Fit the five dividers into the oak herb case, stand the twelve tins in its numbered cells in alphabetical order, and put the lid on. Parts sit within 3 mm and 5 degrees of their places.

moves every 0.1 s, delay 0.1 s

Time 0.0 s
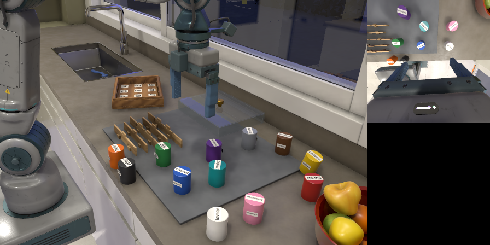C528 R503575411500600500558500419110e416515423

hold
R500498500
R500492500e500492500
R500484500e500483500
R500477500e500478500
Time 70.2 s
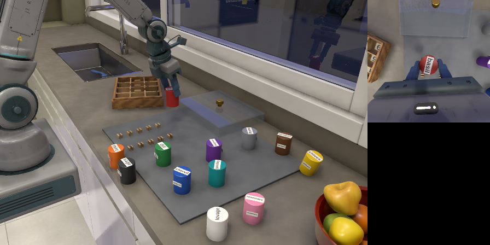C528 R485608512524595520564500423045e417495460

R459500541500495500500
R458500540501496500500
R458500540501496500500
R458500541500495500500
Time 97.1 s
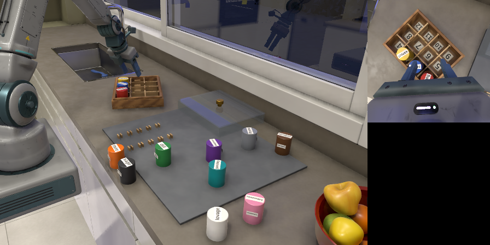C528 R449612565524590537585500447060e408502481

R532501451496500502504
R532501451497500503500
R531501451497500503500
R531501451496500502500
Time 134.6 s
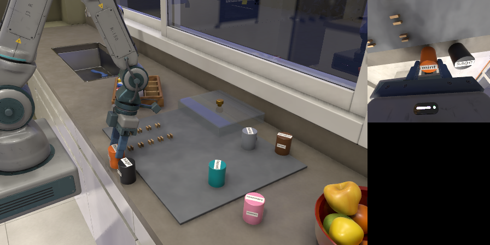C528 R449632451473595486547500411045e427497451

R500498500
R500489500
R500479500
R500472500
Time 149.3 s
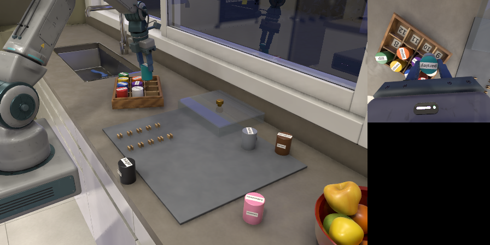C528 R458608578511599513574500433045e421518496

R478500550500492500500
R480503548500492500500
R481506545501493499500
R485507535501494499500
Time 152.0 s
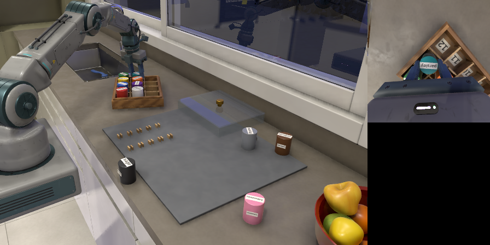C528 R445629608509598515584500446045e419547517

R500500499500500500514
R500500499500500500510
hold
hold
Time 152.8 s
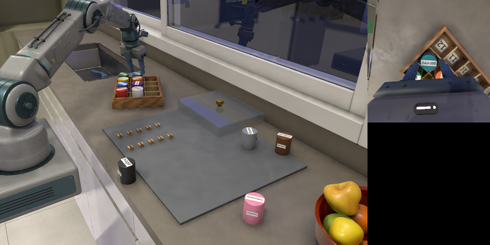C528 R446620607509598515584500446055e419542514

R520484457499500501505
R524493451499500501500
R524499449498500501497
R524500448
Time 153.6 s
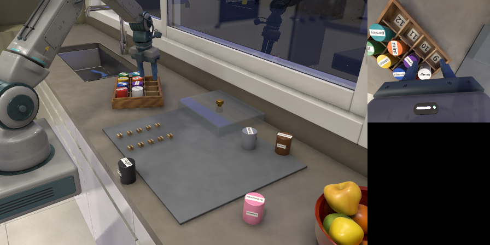C528 R465616565508599513585500447057e429515487

R523501448498500501503
R524500448
R524500449
R522500448498500501500
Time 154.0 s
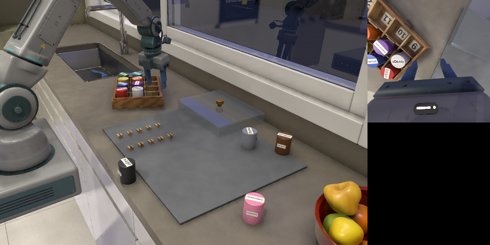C528 R475617543507599511585500447060e432508475

R522500448
R522500448
R523500448499500500505
R523499449498500501500
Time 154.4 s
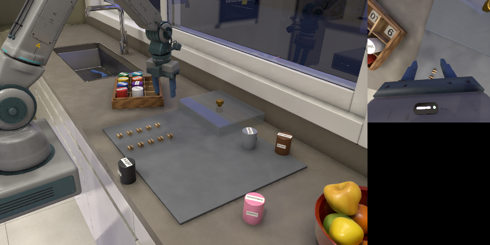C528 R484617520506599510585500447065e434504463

R524500449
R524501449
R524501448499500500500
R523501448498500501500
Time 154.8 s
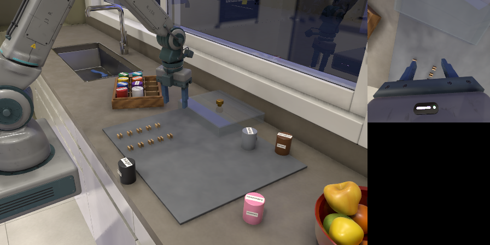C528 R494617498505600508585500447065e437502453

R523501449
R524501449
R524500448499500500500
R523500449498500501500
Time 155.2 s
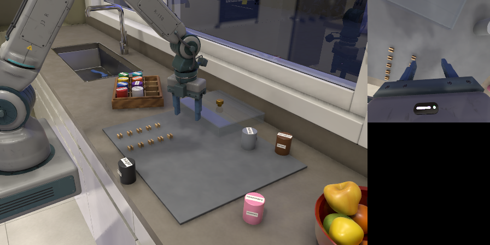C528 R504617476504600507585500447065e440502444

R523500449498500501504
R524500448
R523500447499501500500
R523500448
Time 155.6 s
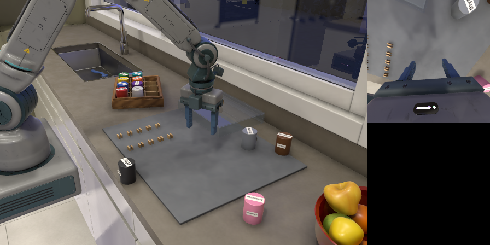C528 R514617454503600505585500447069e445504435

R523500449499500500500
R523501449498500501500
R524501449
R523502449
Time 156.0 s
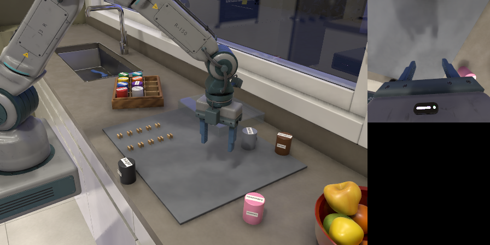C528 R524617432502600503584500447069e450509427

R522502448499500500500
R523501448498500501500
R523503450
R522506453
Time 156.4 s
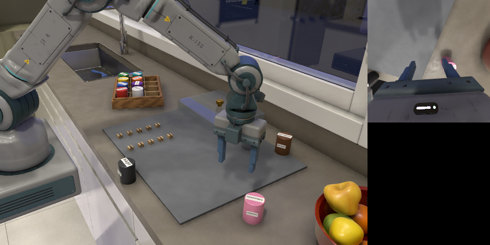C528 R533618410500600502584500447069e457516417

R518508459499500500500
R513508470
R509506482
R504503493
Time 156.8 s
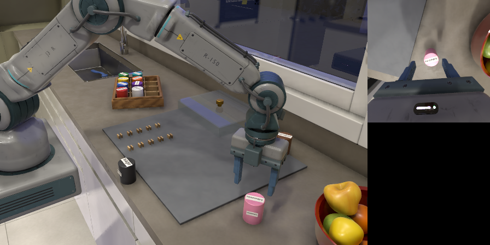C528 R539621397500600501585500447069e462524411

hold
hold
hold
hold
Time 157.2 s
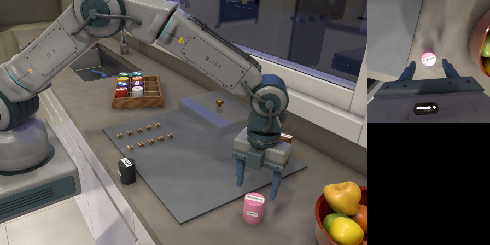C528 R540622397500600501584500447069e462524411

R500512499
R500523498500500500490
R500526499
R500520500
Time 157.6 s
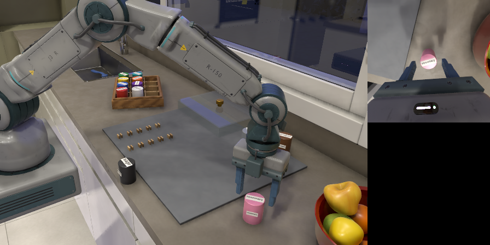C528 R540629396500600501584500447059e464527410

R499511501
hold
R500500500
R500500500500500500476
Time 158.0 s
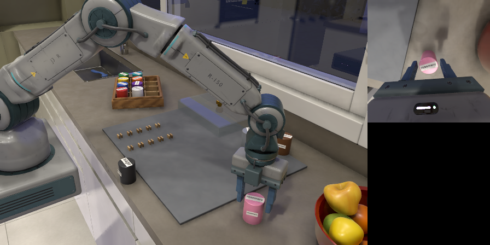C528 R540632396500600501584500447059e465528410

R500500500
hold
hold
R500498500
R500489500
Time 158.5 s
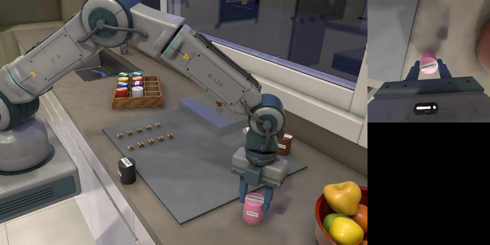C528 R540632396500600501584500447045e465528410

R500478500
R500470501
R500470501
R500481500
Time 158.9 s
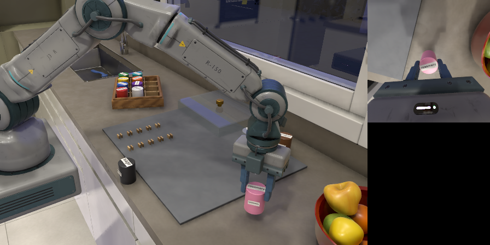C528 R540621396501600501584500447045e462524411

hold
R500499500
hold
hold
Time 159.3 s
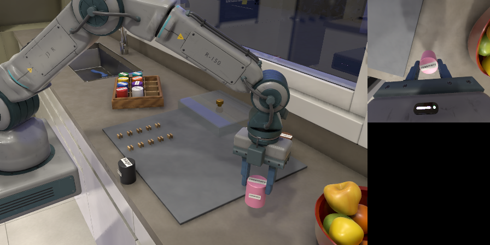C528 R540619396500600501584500447045e461523411

hold
R499501500
hold
hold
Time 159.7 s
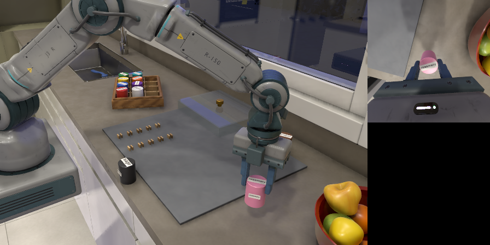C528 R539619396500600501584500447045e461523411

hold
R500483502
R497467506
R489469522
R481484539
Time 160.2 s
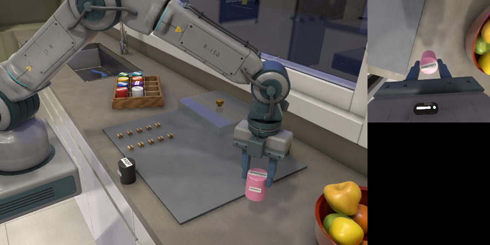C528 R539611398501600501584500446045e457517414

R479494550
R478498552
R477500551
R476500551
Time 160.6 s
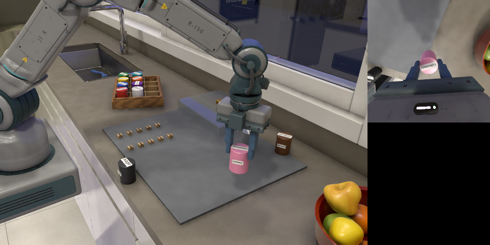C528 R530608419501600500584500446045e450509424

R476499551
R476499551
R477500550
R478500550
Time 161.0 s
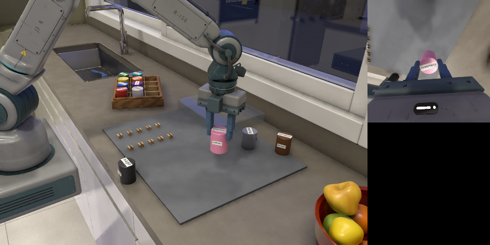C528 R519608441501600500584500446045e444504433

R478499551
R478499551
R479500551
R479500551
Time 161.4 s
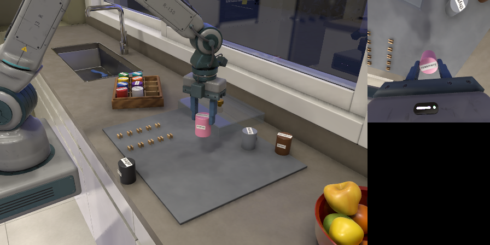C528 R510608462501600500584500446045e439501441

R479500552
R478499552
R478499551
R478500551e498502517
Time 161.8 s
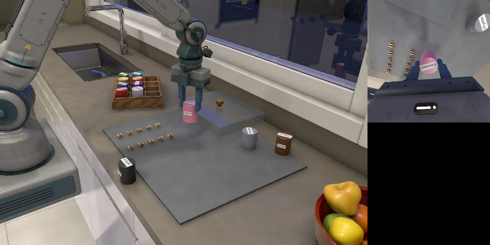C528 R501608485500600500584500446045e437501449

R478500551
R478500551
R477500551
R477500551
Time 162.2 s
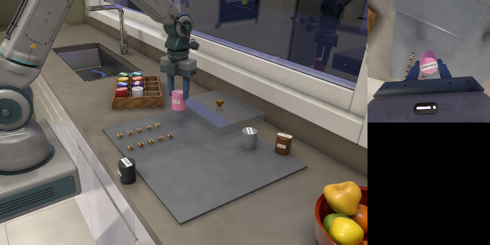C528 R492608506500600500584500446045e436503458

R477500550
R477500550
R477500550
R477500550
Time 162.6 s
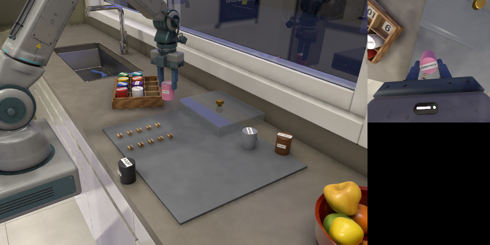C528 R482608528500600500584500446045e435506469

R477500551
R477500550
R478503548
R481506543
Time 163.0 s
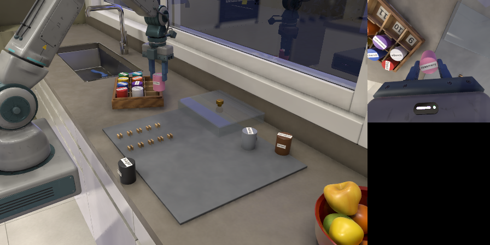C528 R472609549500600500584500446045e434513481

R485507534
R489506524
R494503513
hold
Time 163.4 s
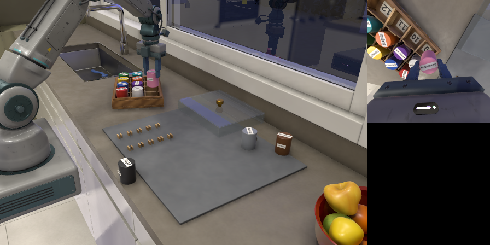C528 R466611563500600500584500447045e433518489

hold
hold
hold
hold
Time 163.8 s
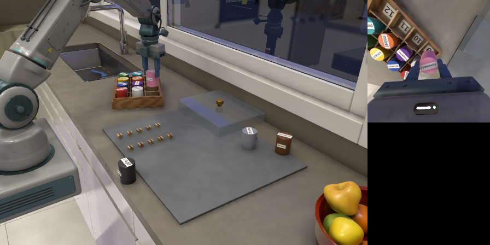C528 R466611563500600501584500447045e433518489

R501513500
R500527500
R500533501
R500530501
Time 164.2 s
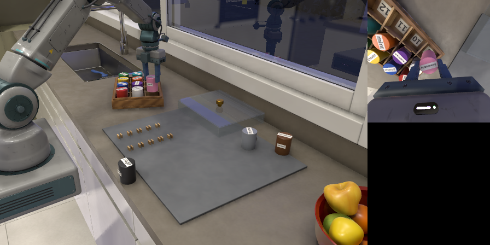C528 R466620564500600500584500446045e434522491

R500524500
R500518500
R500511500
R499506499
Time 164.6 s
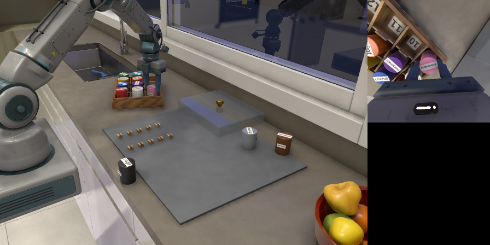C528 R466629564500600501584500447045e436525494

hold
R500502500
R500502500
hold
R500502500500500500514
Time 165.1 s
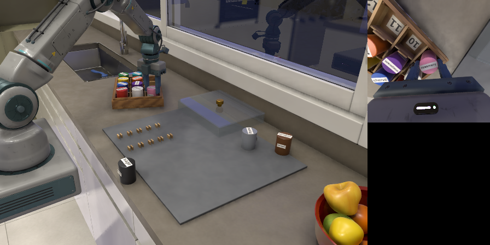C528 R466629563500600501584500447045e436525494

R500502500500500500510
hold
hold
R500496500
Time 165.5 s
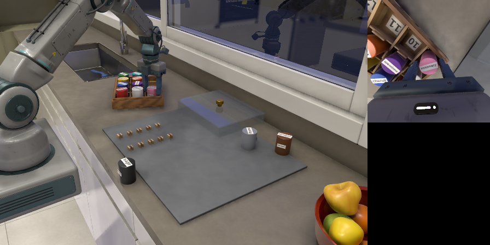C528 R466630563500600501585500447055e436525494

R500482500
R499467496
R498466480499501501504
R498476462498502501503
